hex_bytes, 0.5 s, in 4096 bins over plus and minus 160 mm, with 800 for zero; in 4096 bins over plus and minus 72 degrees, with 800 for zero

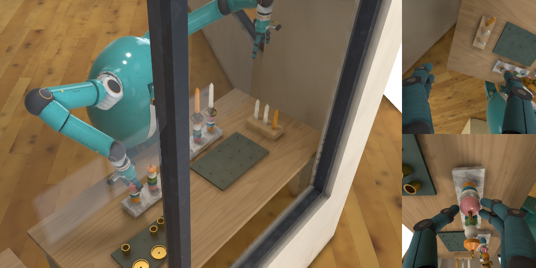R -251 1300 1151, 17 97 19, -73 0 68, 37, tips 0 -27 146, 12 28 147, -12 26 146. L 277 1037 1753, 0 100 0, -44 0 -90, 126, tips 0 75 145, 12 -74 147, -12 -74 147. Base. Camera 1432, 1 67 75, 100 -1 0

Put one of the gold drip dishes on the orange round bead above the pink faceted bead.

8008008008008008007FC80077780080086680080087B7FF800800800800800800000800800800800800800800800800800800800
